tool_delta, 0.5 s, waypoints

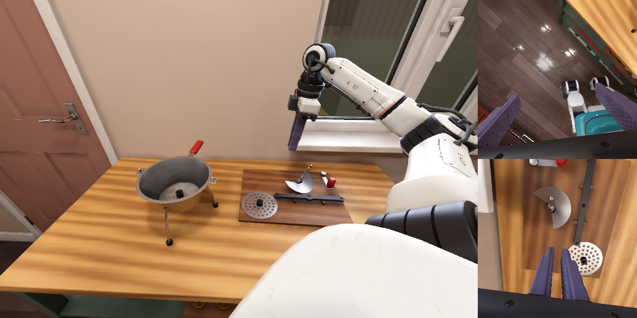R 178 310 538, -8 100 5, -11 4 -99, 13. L -381 48 -61, 0 100 0, 65 0 76, 128. Base. Head -50 34. Camera 516, 0 56 83, 100 0 0

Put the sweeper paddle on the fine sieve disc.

R591468549502493500525 L500500500 B500500500
